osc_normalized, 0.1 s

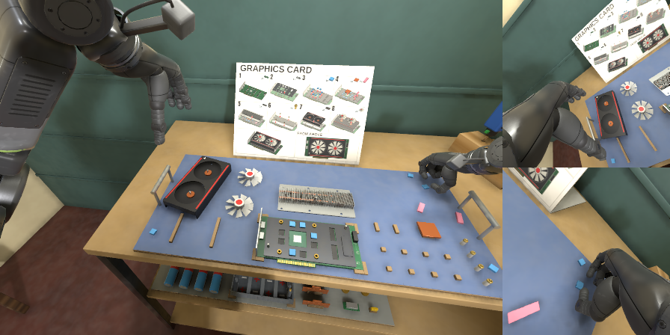R 672 -418 21, 0 0 -100, 97 24 0, 11, tips 18 29 106, 18 66 108, 6 43 74, -10 40 66, -22 39 60. L 488 208 303, 0 0 -100, -100 0 0, 96, tips 15 12 123, 21 -106 124, 4 -106 125, -13 -107 122, -28 -104 102. Base. Camera 147 12 516, 73 12 -68, 14 -99 -2

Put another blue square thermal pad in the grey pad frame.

[0.000, 0.000, 0.000, 0.000, 0.000, 0.000, 0.78, 0.000, 0.000, 0.000, 0.000, 0.000, 0.000, 0.000, 0.000, 0.000, 0.000, 0.000, 0.000, 0.000, 0.000, 0.000, 0.000, 0.000, 0.000, 0.000, 0.000, 0.000, -1.00, 0.000, 0.000, 0.000, 0.000, 0.000, 0.000, 0.000, 0.000, 0.000, 0.000, 0.000, 0.000, 0.000, 0.000, 0.000, 0.000, 0.000, 0.000]
